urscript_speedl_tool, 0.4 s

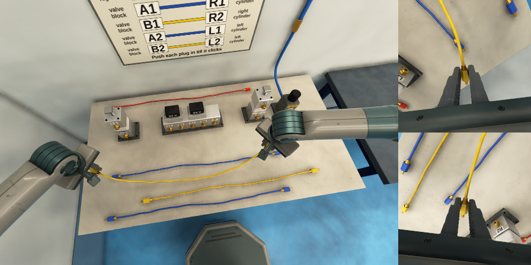R 260 669 229, 15 98 13, -65 0 76, 17. L -398 669 130, -18 98 8, -39 0 -92, 17. Base. Camera 797, -1 92 40, 100 1 0

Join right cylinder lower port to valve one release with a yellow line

speedl(in_tool([-0.051, 0.039, 0.008, -0.13, 0.00, -0.66]), a=5) # right
rq_move(255) # right
speedl(in_tool([0.107, -0.155, -0.026, 0.13, 0.00, 0.66]), a=5) # left
rq_move(255) # left
set_base([0.000, 0.000, 0.000])
